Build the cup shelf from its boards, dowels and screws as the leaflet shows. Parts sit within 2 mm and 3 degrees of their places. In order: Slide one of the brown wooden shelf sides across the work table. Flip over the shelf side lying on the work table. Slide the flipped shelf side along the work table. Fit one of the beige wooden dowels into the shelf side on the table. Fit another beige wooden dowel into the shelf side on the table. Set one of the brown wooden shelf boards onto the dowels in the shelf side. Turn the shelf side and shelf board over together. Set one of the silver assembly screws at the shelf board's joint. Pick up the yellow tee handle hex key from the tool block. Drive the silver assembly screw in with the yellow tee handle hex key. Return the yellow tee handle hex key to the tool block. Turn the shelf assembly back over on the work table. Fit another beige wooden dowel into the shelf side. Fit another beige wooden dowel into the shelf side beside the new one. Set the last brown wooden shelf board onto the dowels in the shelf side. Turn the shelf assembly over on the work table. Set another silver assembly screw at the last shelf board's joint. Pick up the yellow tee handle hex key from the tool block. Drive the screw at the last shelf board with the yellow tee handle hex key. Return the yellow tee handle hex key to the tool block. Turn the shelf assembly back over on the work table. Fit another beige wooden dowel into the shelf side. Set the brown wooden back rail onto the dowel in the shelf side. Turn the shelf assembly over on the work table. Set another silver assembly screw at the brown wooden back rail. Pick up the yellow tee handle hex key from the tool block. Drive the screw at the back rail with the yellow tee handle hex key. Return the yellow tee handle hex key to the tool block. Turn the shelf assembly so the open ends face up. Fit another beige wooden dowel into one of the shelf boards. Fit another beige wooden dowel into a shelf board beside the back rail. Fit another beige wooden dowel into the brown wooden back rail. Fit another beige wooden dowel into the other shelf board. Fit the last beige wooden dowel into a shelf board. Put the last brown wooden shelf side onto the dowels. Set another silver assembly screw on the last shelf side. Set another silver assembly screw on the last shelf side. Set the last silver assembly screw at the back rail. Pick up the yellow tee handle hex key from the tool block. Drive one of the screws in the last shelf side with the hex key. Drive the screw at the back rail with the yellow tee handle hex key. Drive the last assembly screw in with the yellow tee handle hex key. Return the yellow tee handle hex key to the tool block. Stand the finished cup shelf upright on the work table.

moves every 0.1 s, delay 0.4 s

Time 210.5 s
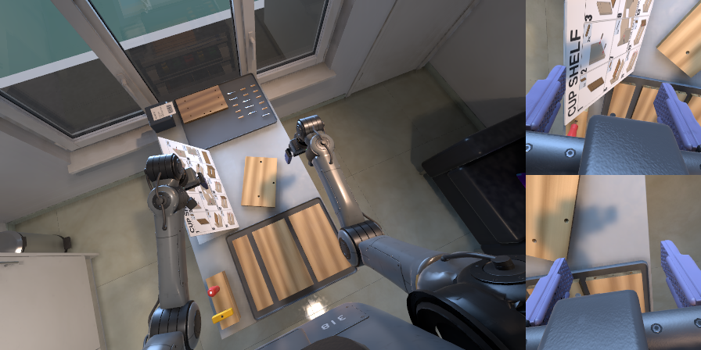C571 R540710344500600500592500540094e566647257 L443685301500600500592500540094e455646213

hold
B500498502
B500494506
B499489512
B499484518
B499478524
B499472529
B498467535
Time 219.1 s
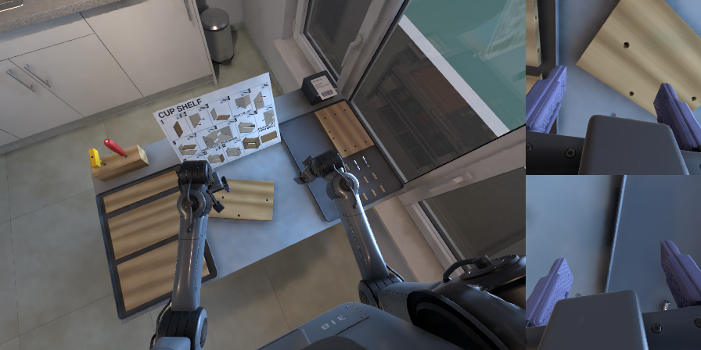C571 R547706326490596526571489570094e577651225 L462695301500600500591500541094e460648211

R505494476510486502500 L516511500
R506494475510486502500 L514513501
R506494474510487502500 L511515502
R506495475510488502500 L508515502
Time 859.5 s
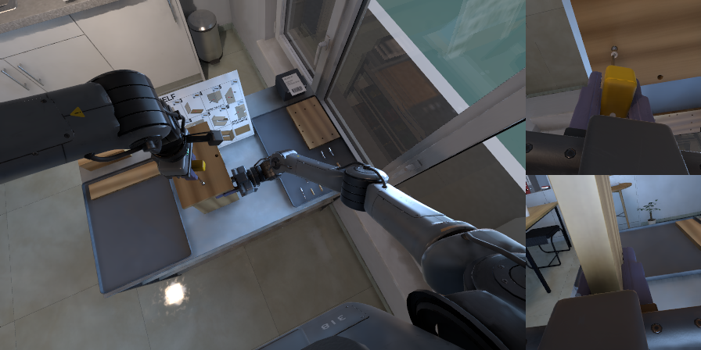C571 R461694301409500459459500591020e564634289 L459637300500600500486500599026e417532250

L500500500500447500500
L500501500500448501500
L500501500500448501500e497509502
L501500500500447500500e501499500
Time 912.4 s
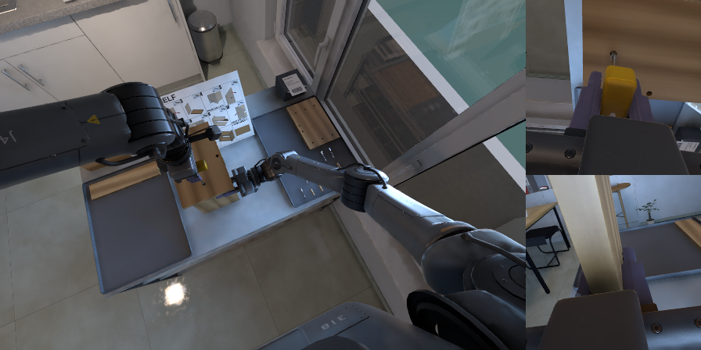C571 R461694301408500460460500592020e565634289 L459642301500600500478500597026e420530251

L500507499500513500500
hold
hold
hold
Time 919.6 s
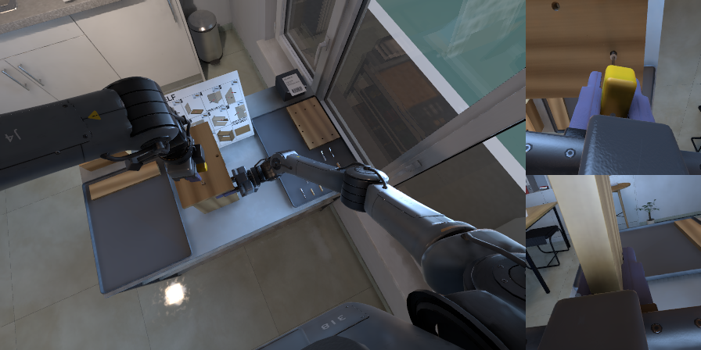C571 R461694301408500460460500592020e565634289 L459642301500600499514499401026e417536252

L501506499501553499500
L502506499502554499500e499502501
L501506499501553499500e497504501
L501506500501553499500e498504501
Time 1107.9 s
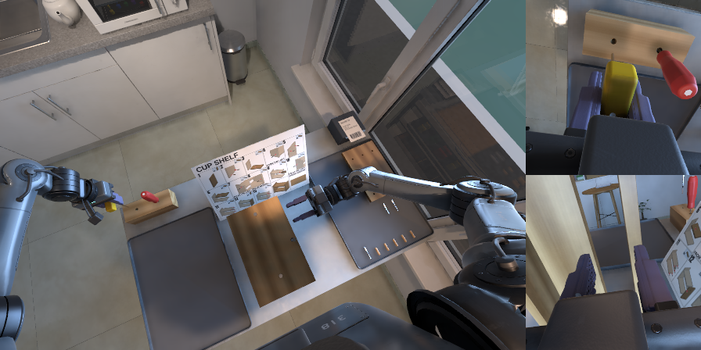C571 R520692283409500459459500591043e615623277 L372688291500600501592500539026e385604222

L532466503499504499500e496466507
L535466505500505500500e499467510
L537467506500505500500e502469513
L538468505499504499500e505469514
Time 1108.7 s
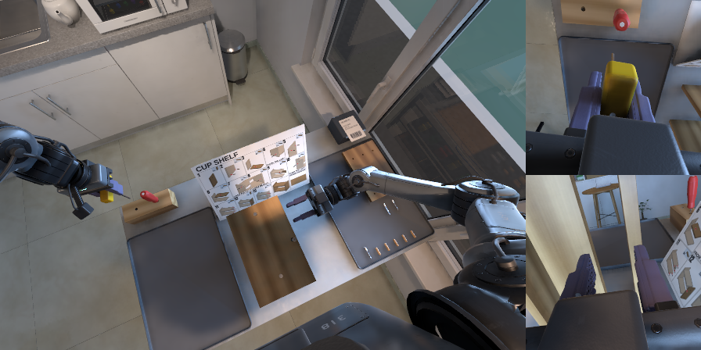C571 R520691283409500459459500591043e616623277 L395653292500600501596500527026e376573223

L539473507500504499500e519460517
L540480508499504500500e524464520
L543487509500504500500e529467522
L545493510500504500500e530475522
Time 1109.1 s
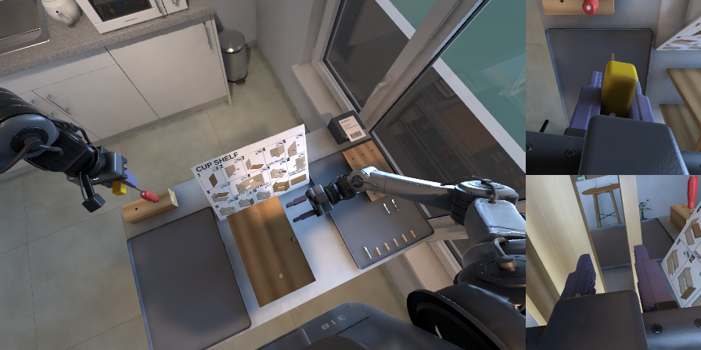C571 R520692283409500459459500591043e615623277 L411640294500600501598500521026e380557229

L546494509500504500500
L546493509500504499500
L545493509500504499500e526495521
L542493508500503500500
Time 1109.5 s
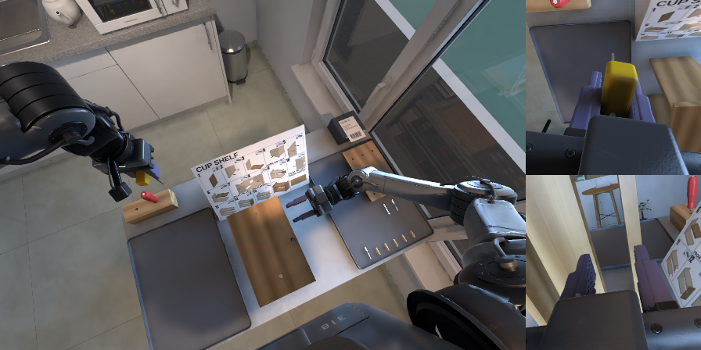C571 R520692283409500459459500591043e615623277 L430632297500600500599500515026e391541237

L532495507500502500500
L520498504
L509499502
L503499501501501500500
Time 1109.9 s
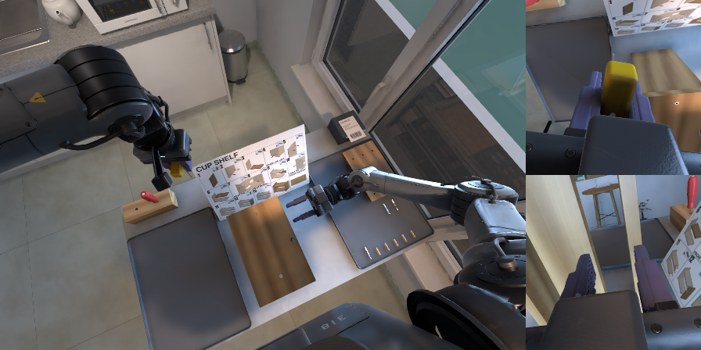C571 R520692283409500459459500591043e615623277 L450629301500600500600500509026e403537247

hold
hold
B499499500
B494497500
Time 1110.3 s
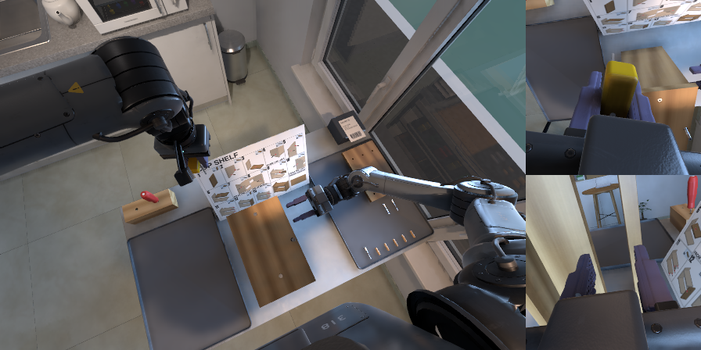C571 R520692283409500459459500591043e615623277 L458628303500600500600500507026e409536252

B485492500
B475485500
B466479500
B459475500
B453471501
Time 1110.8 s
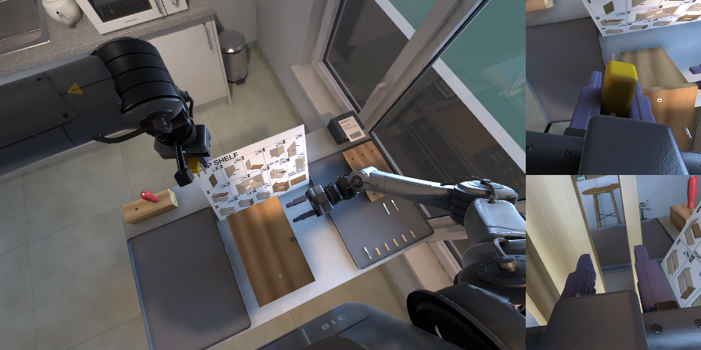C571 R524693275409500459459500591043e620624268 L462630295500600501600500507026e414538244

B448468501
B446467500
B446468500
B448469501
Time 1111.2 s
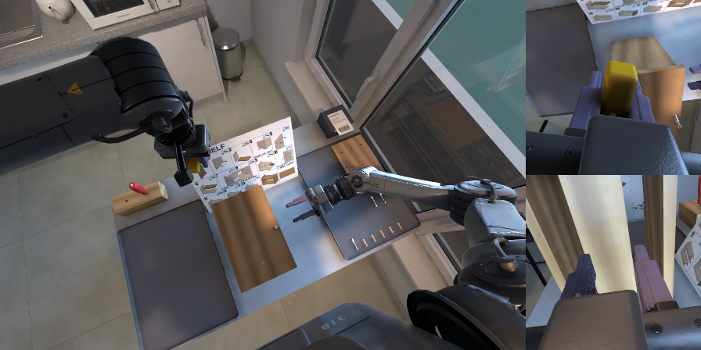C571 R527695276409500459459500591043e622626270 L465631296500600501600500507026e417539245

B452471501
B457474500
B465479500
B474484500
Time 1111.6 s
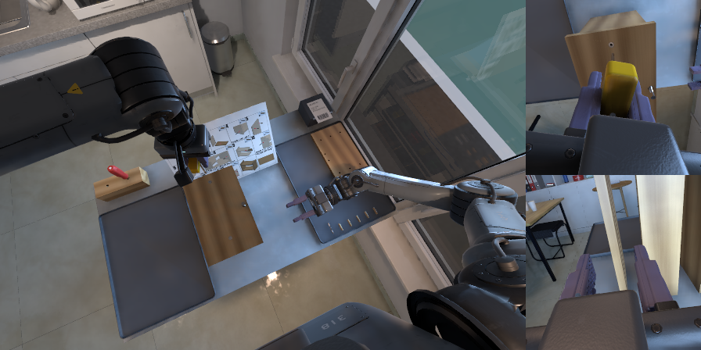C570 R527691280408500460460500592043e622622273 L465627301500600501600500506026e416535250

B483490500
B493496500
hold
hold
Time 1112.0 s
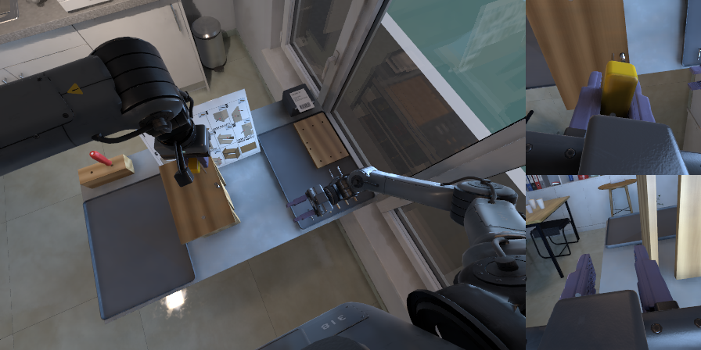C571 R524691282409500460460500591043e619622275 L462628302500600501600500507026e413536251

hold
hold
hold
hold
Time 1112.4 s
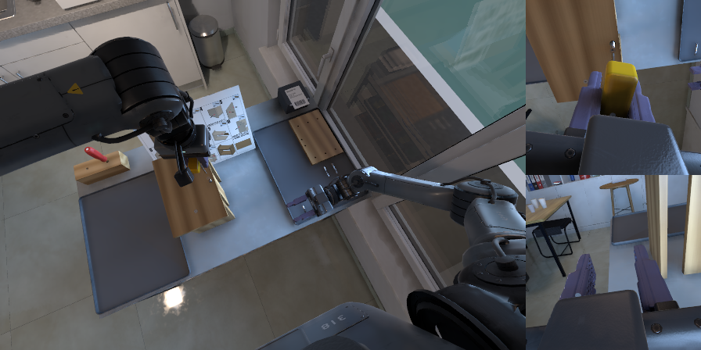C572 R522690278408500461461500592043e617621270 L460626298500600501600500506026e411534248

R493500501 L500500500500502500500
R485501502 L500501499500505500500
R474501505 L500503498500508500500
R466502507 L500505498500511500500
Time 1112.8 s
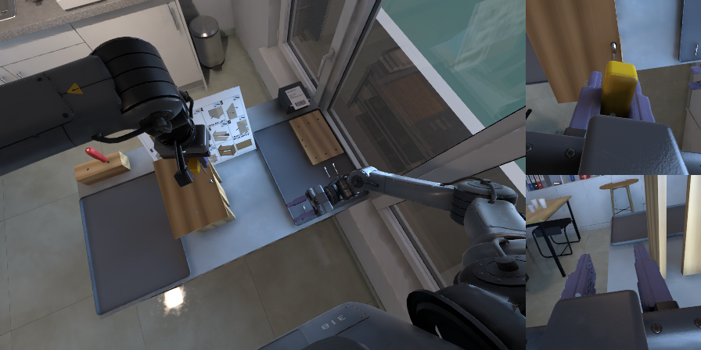C571 R522691281408500461461500592043e617622272 L460628302500600501600500505026e410536252

R459502507500501500500 L500506498500513500500
R454501507 L500507498500514500500
R452502507 L499507498500513500500
R452503507 L499505498500511500500
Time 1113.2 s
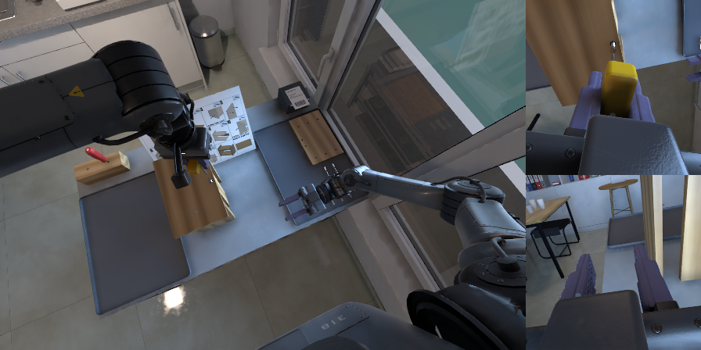C571 R513692283408500461461500592043e613625273 L460629302500600501600500495026e410536252

R455503504500501499500 L500504499500507500500
R458503501 L501504500500503500500
R460502498 L501503500
R460501495 L500502500
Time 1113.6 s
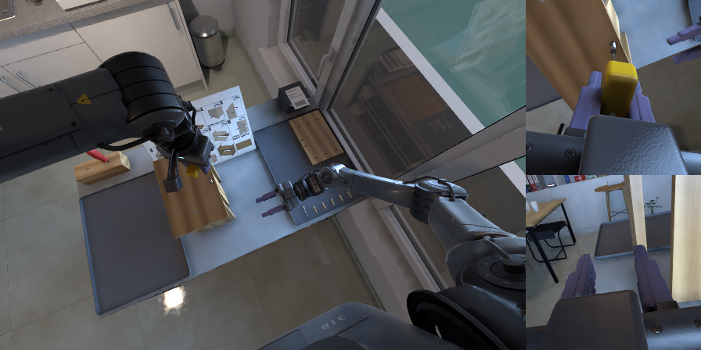C571 R493693286407500462462500593043e600631276 L460632301500600500597500475026e410537252

R465500492 L499502500
R471500490
R475500490 L500501500
R476500491
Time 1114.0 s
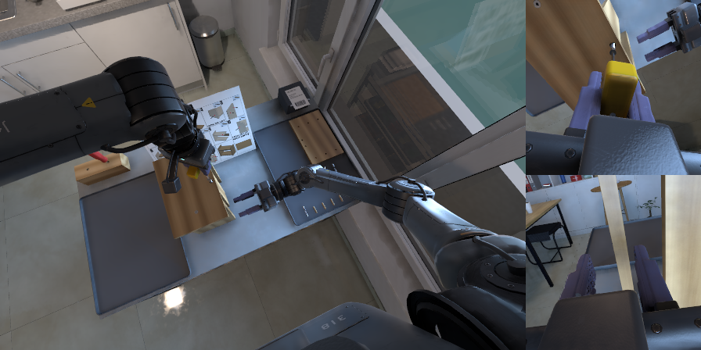C571 R474694286407500463463500593043e586636277 L460633301500600500596500471026e410537253

R477500492
R480501493 L500500500500501500500
R486501494
R491500496
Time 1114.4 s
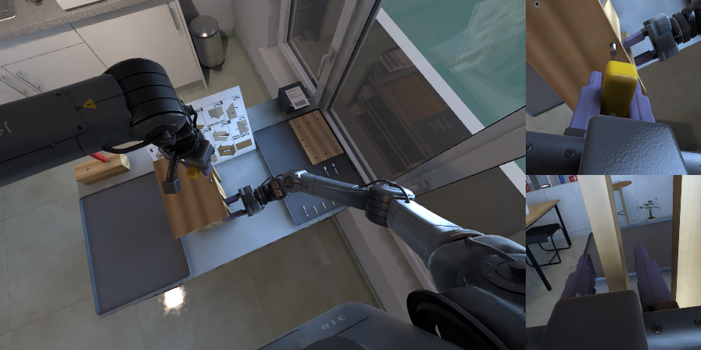C571 R461694282407500463463500593043e576639276 L460634301500600500596500471026e410538253

R496500498
hold
hold
hold
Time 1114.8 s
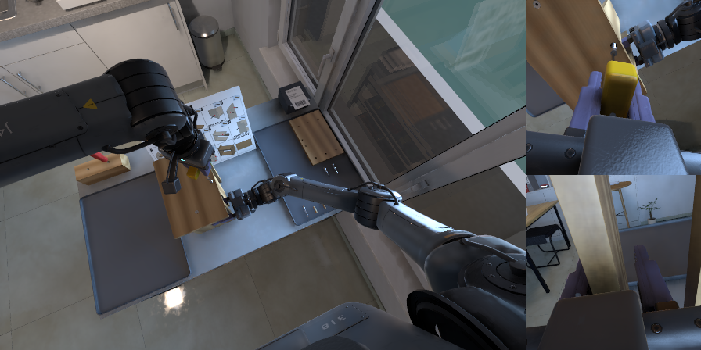C571 R453694279407500463463500593043e569640275 L460634301500600500595500470026e410538253

hold
hold
L499499500
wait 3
R500500500500500500460
R500500500500500500460
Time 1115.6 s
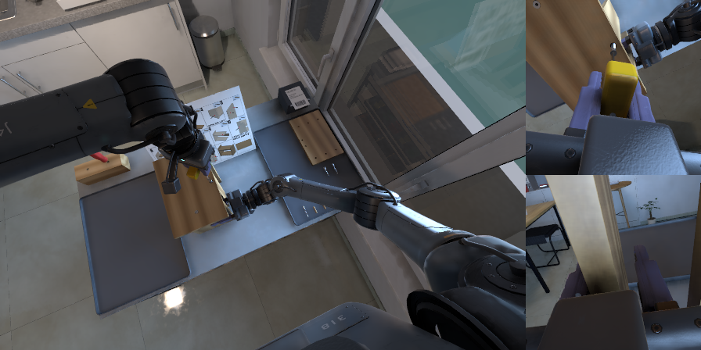C571 R452694279407500463463500593043e569640275 L460634301500600500595500470026e410538253

R500500500500500500460
hold
hold
R500500500500500500469
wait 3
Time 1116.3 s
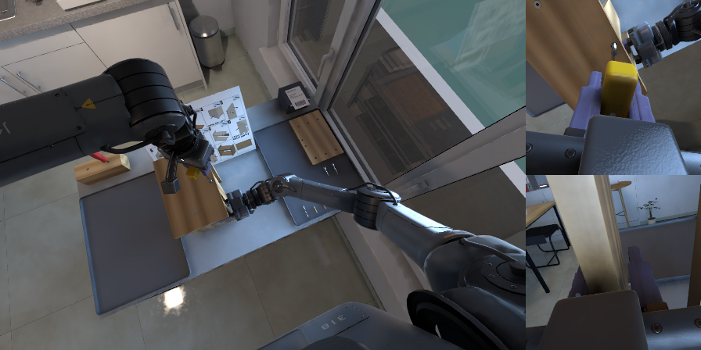C571 R452694279407500463463500593024e569640275 L460634301500600500595500470026e410538253

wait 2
L501500500500498500500
L502501500
L501502500500499500500
L500502501
L499503501
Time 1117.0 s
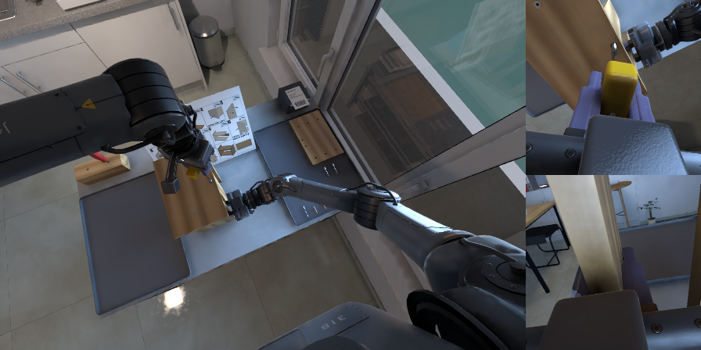C571 R452694279407500463463500593020e569640275 L460634301500600500595500470026e410538253

L500504500
L500504500e502499501
L500505499
hold
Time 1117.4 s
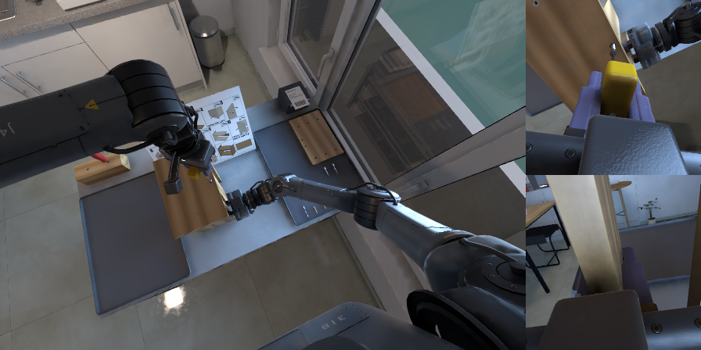C571 R452694279407500463463500593020e569640275 L460635301500600500596500472026e410538253

hold
L500505500
L500508501500503500500
L499508500500522500500
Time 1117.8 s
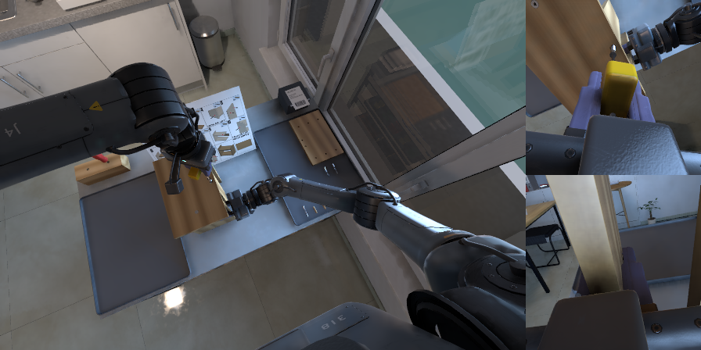C571 R452694279407500463463500593020e568640275 L460636301500600500596500472026e410538253

L499508499500542500500
L499508499500550500500e508491500
L499508499500552501500
L499508499500552501500
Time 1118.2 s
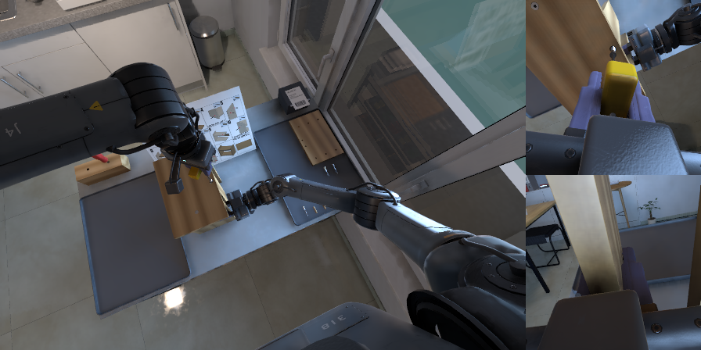C571 R452694279407500463463500593020e569640275 L460636301500600501595500470026e411538253

L499508499501552500500e508491501
L500508499501553500500
L500509499501553500500
L501509500500553500500e511491500
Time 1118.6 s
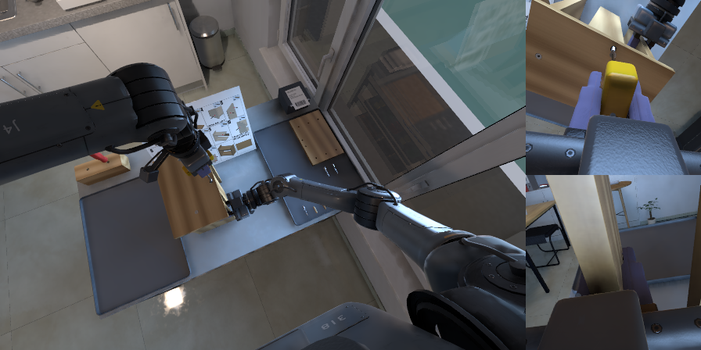C571 R452694279407500463463500593020e569640275 L460636302501600499554499416026e413533253

L501509499500553500500
L501509499500553500500e504500502
L501509499500553500500e498506503
L501509499500552500500
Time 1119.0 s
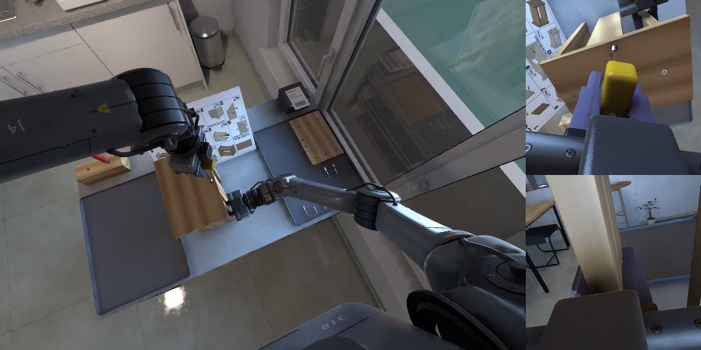C571 R452694279407500463463500593020e569640275 L459636302500600500478500402026e417529252

L501509499500552500500e500504502
L502509498500553499500
L501509498500553499500e499505502
L501509498500553500500e498505503
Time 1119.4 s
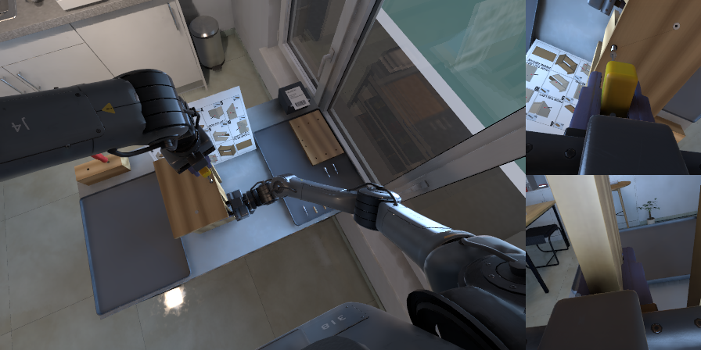C571 R452694279407500463463500593020e569640275 L460636302500600499415499447026e420526252

L502509498500553500500e497507503
L502509498500553499500
L501509498500553499500e499504502
L501509498500553499500e498505502
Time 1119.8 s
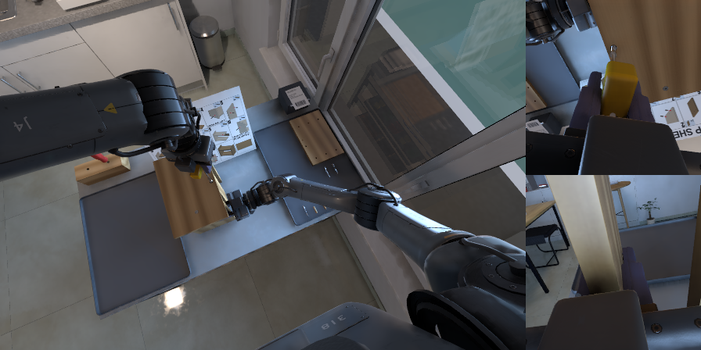C571 R452694279407500463463500593020e569640275 L460636302499600499403499523026e421525252

L501509498500553500500e498505502
L501509498500553500500
L501508498500553499500e499503502
L501509497500553499500
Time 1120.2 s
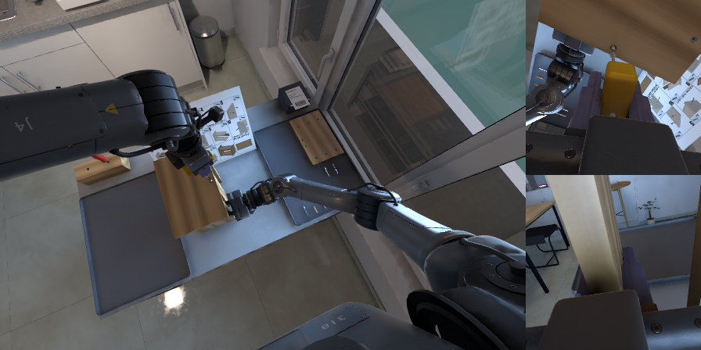C571 R452694279407500463463500593020e569640275 L460636302499600500448500586026e421525252

L501509498501549500500
L501508498501531500500
hold
hold
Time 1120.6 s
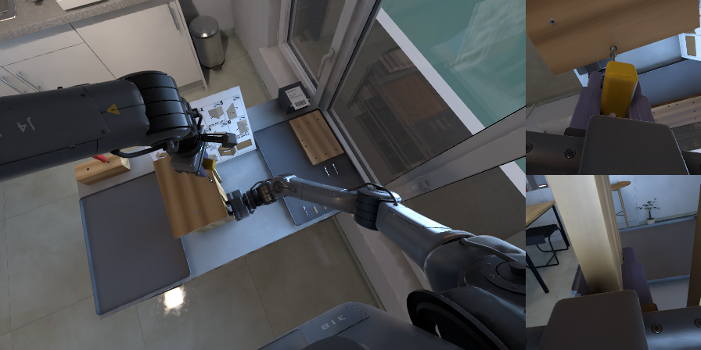C571 R452694279407500463463500593020e569640275 L460636302500600500525500597026e421525252

hold
hold
hold
hold
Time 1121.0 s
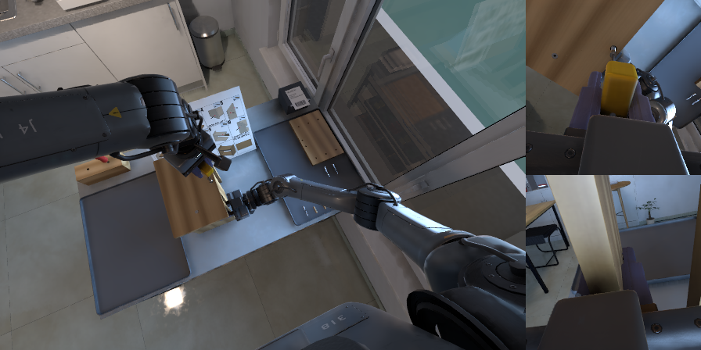C571 R452694279407500463463500593020e569640275 L460636301499600500565500576026e424522252

hold
hold
hold
L501504499
L501500499500499499500
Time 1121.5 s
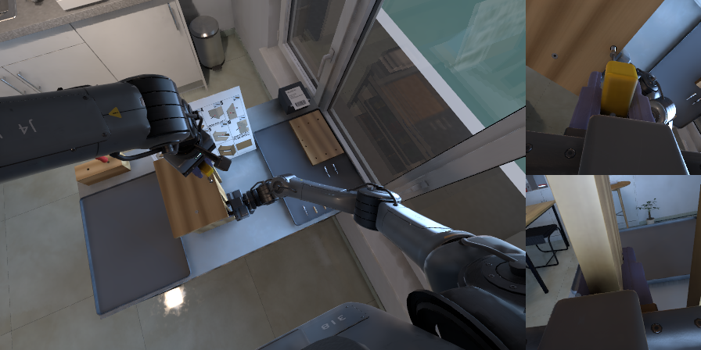C571 R452694279407500463463500593020e569640275 L460636301499600500565500576026e423522252

L501497499
L501495500500497500500
L501496501500478500500
L500499501500457499500
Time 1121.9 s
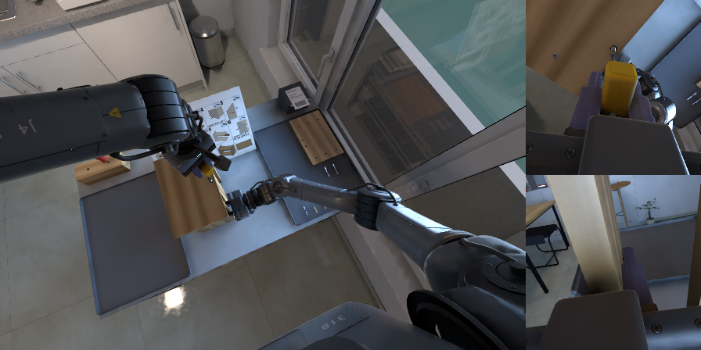C571 R452694279407500463463500593020e569640275 L460636301499600500565500576026e423522252

L499500501500448499500
L499500501500447500500
L500500501500448501500
L500500500500448500500
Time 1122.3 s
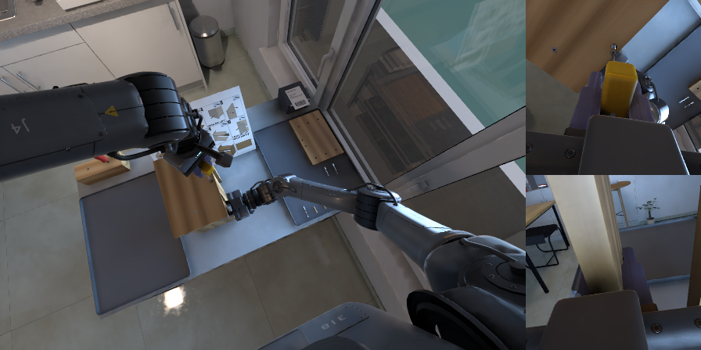C571 R452694279407500463463500593020e569640275 L461635301499600500552500585026e422523251

L499500500500447500500e492512501
L499501500500447500500
L499501500500447500500
L499500501500447500500
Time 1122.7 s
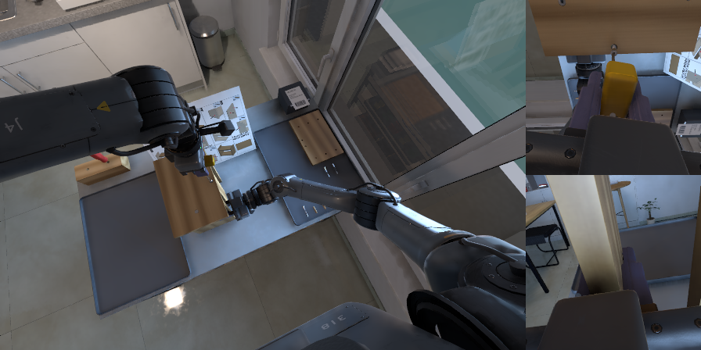C571 R452694279407500463463500593020e569640275 L461635302500600500475500597026e417529252

L499500500500447500500e495510502
L499500500500447500500
L499500499500448500500
L499501499500447500500e496509501
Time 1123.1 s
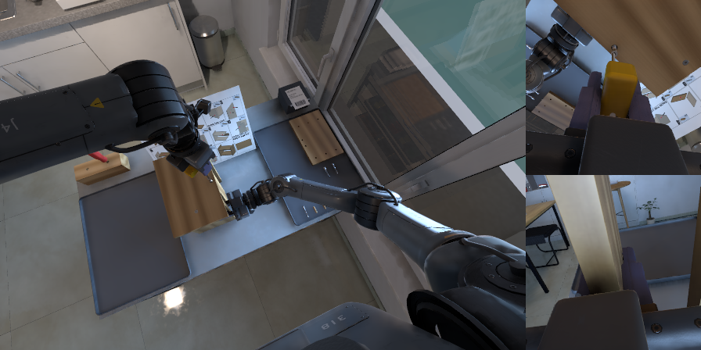C571 R452694279407501463463500593020e569640275 L460635302500600500412500548026e413534253

L499500499500447500500e500500500
L500500499500447500500
L500500499500447500500e501498500
L500500499499447500500
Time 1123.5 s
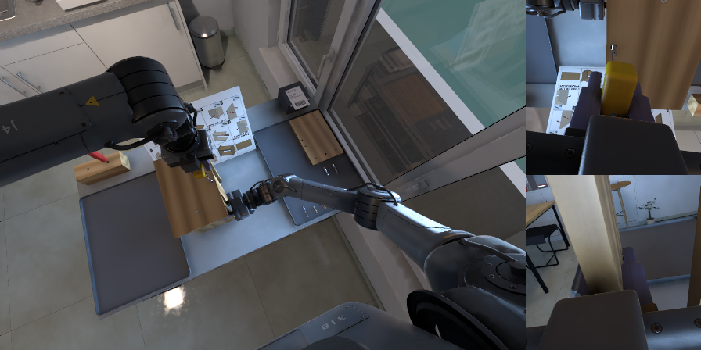C571 R452694279407500463463500593020e569640275 L460635302500600500405500469026e410540254

L500499499500447500500e501498500
L500501498500447500500e500497499
L501500499500448500500e499500500
L501501499500447500500e500500500
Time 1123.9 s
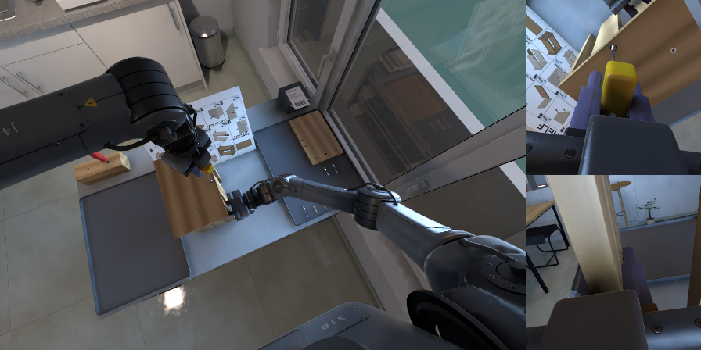C571 R452694279407500463463500593020e569640275 L459635302500600500458500409026e409541253

L500500499500447500500e499501499
L501499499500447500500e501498499
L501500499500447500500e500500500
L501500500500451500500
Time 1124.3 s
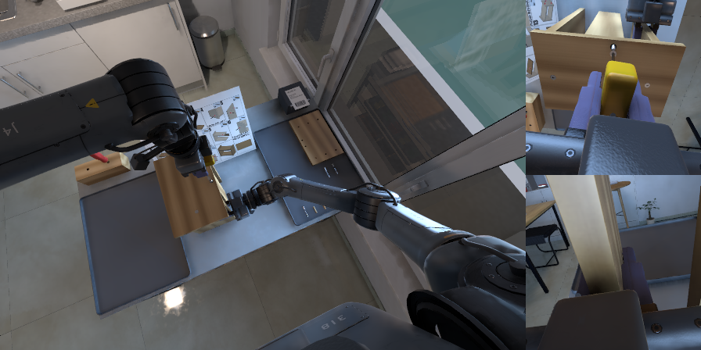C571 R452694279407500463463500593020e568640275 L460635301500600500537500407026e409541254

L500500500500470499500
L500500500500490499500
L500500499500498500500
hold
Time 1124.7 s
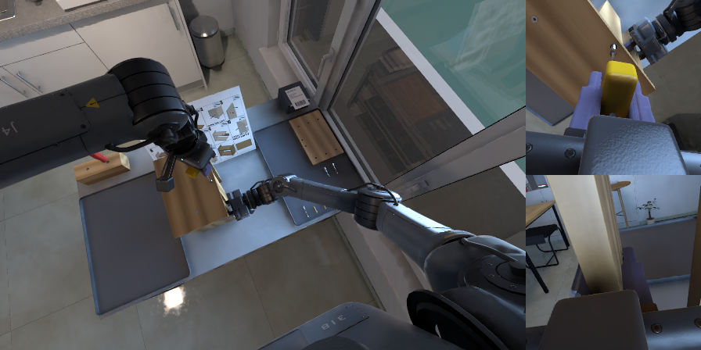C571 R452694279407500463463500593020e569640275 L460635301500600500593500464026e410540254

L500500500
hold
hold
L500501501
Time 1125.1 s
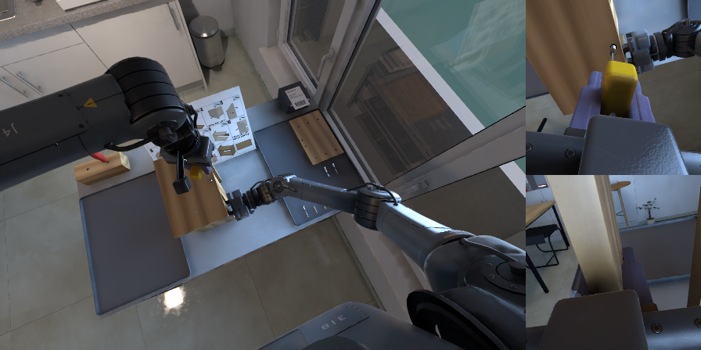C571 R452694279407500463463500593020e569640275 L460635301500600500600500491026e408543254

L500502501
L500502500
L500503499
L500503500
L500505500
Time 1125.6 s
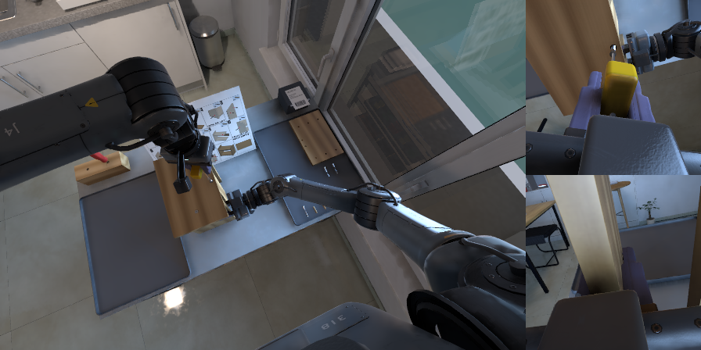C571 R452694279407500463463500593020e569640275 L460635301500600500600500491026e409543254

L500504500
hold
L500504499
hold
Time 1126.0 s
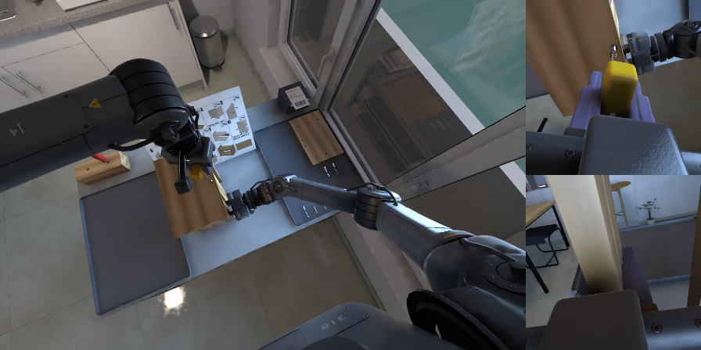C571 R452694279407500463463500593020e569640275 L460636301500600500600500491026e409543254

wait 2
L500505500500503500500
L500506500500522500500e503495500
L499506499501543500500
L499506499501552500500
L499506499501554500500e505489499
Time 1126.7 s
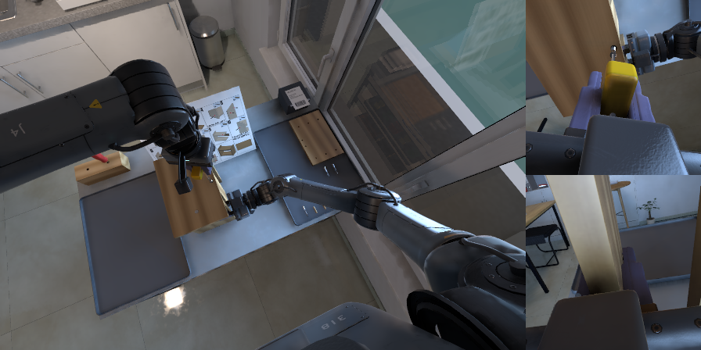C571 R452694279407500463463500593020e569640275 L460636301500600500600500490026e409543254

L499506500500554500500
L500506500500554500500
L500506500501555500500e507489499
L500505500501555499500
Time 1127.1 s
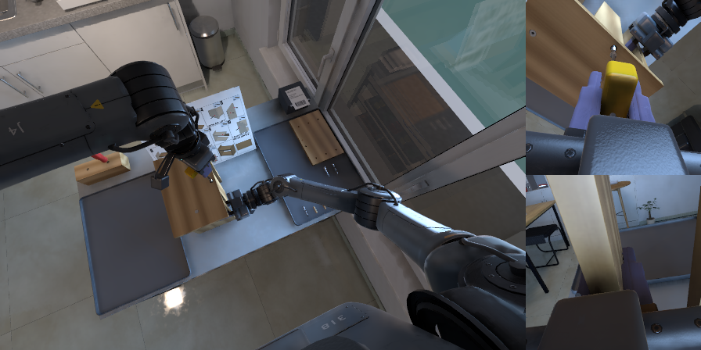C571 R452694279407500463463500593020e569640275 L460636301500600500575500434026e410540254

L501505500501554499500
L501505500501554500500e510488500
L501505500501555500500
L501505500501555499500e511489499
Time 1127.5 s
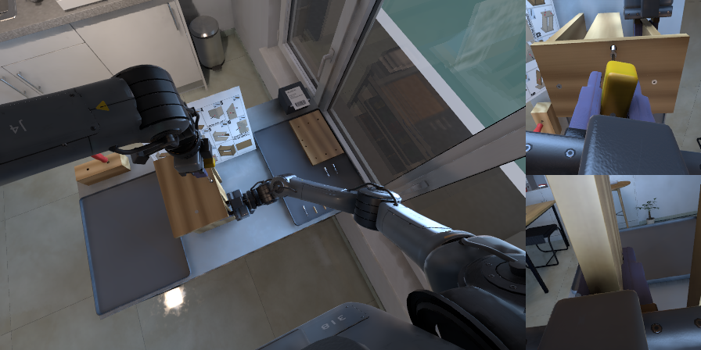C571 R452694279407501463463500593020e569640275 L459637302500600499503499400026e414534253

L501505500500554499500e507494500
L502505500500554500500e504499501
L502505500501555499500e501501501
L502505499501555499500e500501500
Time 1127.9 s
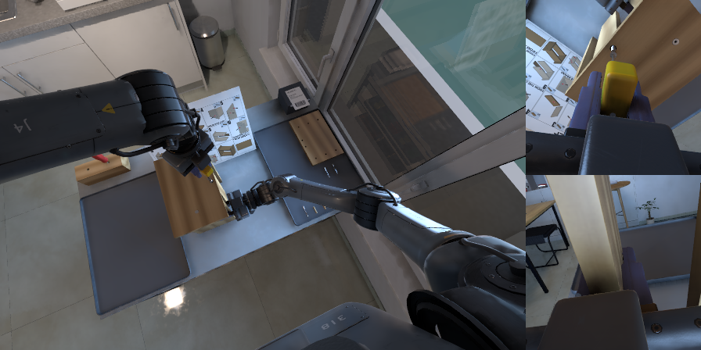C571 R453693280408501462462500592020e570639278 L460635303499600499431499428026e420527253

L501505499501555499500e497504501
L502505499500555499500e498503501
L502505499500554499500e499503501
L502505499500554499500e501501501
